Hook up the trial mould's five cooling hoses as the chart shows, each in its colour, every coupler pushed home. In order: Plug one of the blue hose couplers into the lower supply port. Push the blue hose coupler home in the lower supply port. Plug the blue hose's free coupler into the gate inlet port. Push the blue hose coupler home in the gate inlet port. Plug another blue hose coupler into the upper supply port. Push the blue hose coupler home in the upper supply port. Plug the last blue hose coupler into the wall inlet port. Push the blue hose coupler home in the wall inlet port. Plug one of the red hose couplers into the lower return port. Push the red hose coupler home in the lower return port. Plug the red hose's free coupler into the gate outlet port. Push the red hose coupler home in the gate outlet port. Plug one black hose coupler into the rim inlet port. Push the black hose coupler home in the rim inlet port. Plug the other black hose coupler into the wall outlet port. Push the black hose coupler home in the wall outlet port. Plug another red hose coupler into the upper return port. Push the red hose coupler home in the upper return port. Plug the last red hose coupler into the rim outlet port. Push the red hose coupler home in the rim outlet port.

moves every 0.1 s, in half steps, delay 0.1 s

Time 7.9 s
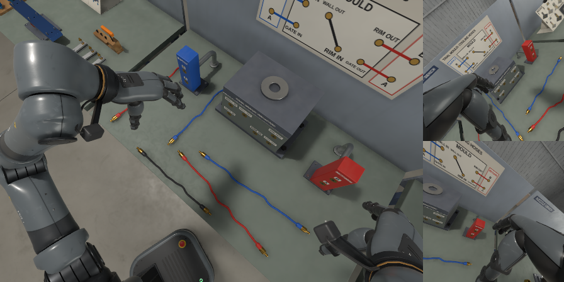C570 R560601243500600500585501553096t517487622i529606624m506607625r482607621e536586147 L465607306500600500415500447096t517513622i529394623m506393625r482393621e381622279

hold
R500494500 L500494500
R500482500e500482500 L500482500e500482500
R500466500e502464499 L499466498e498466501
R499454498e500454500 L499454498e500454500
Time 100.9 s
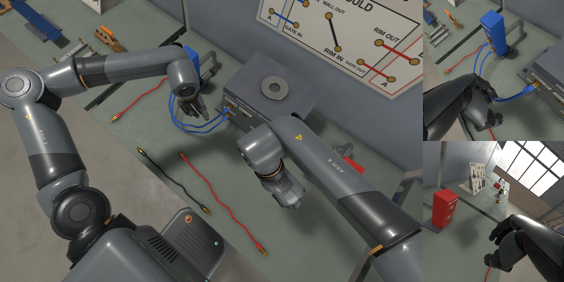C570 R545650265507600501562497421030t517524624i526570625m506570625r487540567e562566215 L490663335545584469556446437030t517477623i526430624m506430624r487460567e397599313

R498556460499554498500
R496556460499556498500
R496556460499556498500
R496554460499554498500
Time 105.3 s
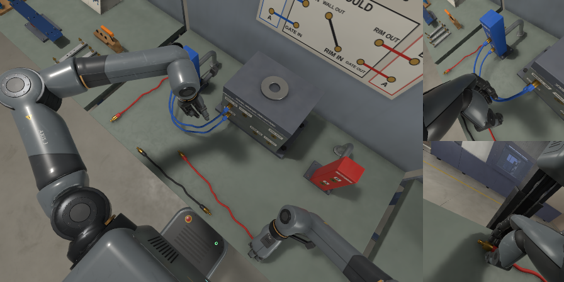C570 R543713222502599486422493438021t517528624i525566625m506566625r487540567e588608193 L490663335545584469556446437030t517477623i526430624m506430624r487460567e397599313

hold
Rt500506500i500495500m500495500
hold
Rt500507500i499495500m500494500
Rt500503499i500499500m500499500
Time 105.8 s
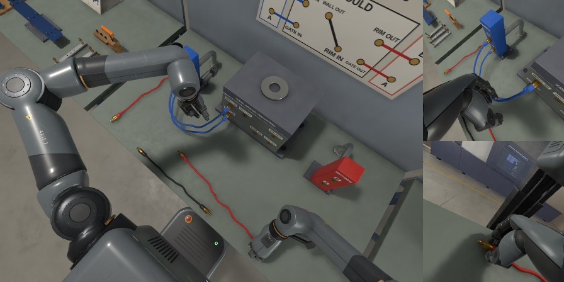C570 R543713222502599486422493438016t517531624i525563625m506563625r487540567e587608193 L490663335545584469556446437030t517477623i526430624m506430624r487460567e397599313

Rt501517494i499492497m500493496r500500499
Rt503530487i499486494m500487493r500500497
Rt505539481i498480492m500482491
Rt505537482m500482491r500500497
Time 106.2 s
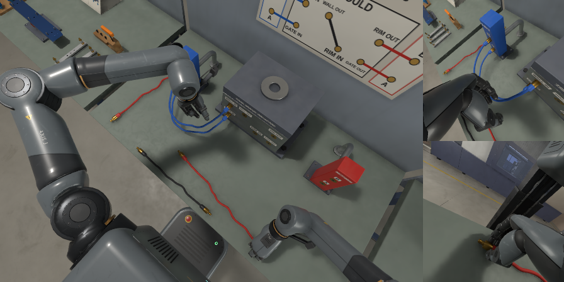C570 R543714222502599486422493438012t516533624i525562625m506562624r487540566e588608193 L490663335545584469556446437030t517477623i526430624m506430624r487460567e397600313

Rt506536482r500500497
Rr500500497
R500494500t506533484i499482493m500483492r500500497
R500484500t505526489i499485495m500487494r500500497
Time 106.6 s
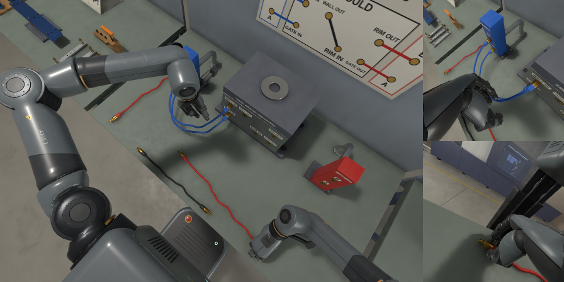C570 R543714222502599486422493438011t516534623i525562625m506562624r487540562e588608193 L490663335545584469556446437030t517477623i526430624m506430624r487460567e397599313

R503466503502498499500
R507446506504494498500r500501497
R517442514506482493500
R527452521510466487500
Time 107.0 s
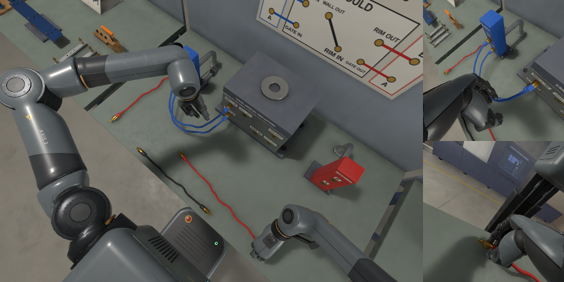C570 R544705223503599489424495435011t517534623i525563625m506562624r487541558e587601190 L490663335545584469556446437030t517477623i526430624m506430624r487460567e397599313

R533468527515456485500t504529487i499483493m500485493r500501499
R534480529518452486500t504527489i499483494m500486494r500502499
R534488529519452488500t503525490i499484494m500487494
R535494526519452488500t504529487i499483493m500486493e492476508
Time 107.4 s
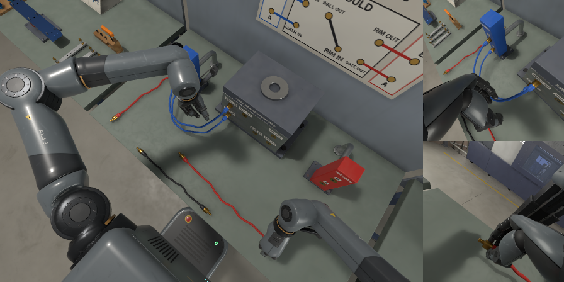C570 R552698229515599504450511414011t517534623i525562625m506561624r486543556e585595192 L490663335545584469556446437030t517477623i526430624m506430624r487460567e397599313

R537496525521452489500t503526489i499485494m500488494e493476499
R537496525523452492500t504527489i499484494m500487494
R538496527524452494500t504531486i499482493m500485493
R540498526523452497500t505534484i498480492m500483492
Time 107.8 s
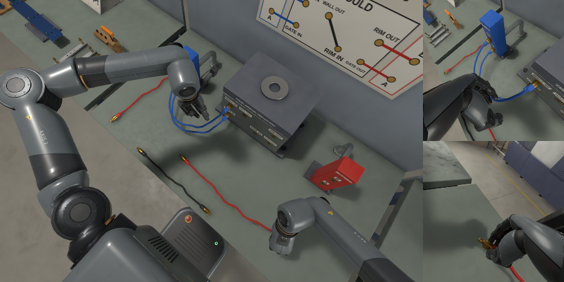C570 R560698236516595526484528405011t517534623i525562625m506561624r486543556e585591189 L490663335545584469556446437030t517477623i526430624m506430624r487460567e397600313

R542498526523452499500t505536482m500483491
R542498526524452500500
R540498526523452503500
R541498528522452506500
